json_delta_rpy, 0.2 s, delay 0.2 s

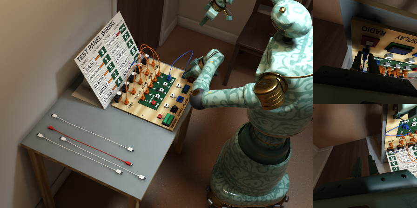R 527 -233 252, 41 0 -91, 0 100 0, 20. L 509 -43 42, 59 2 -81, -1 100 1, 20. Base. Camera 166 1355 1433, 21 -62 -76, -90 -42 9

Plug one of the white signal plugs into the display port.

{"left": {"position": {"x": -10.1, "y": -0.1, "z": 23.3}, "rotation": {"roll": 0.3, "pitch": -0.5, "yaw": 0.0}}}
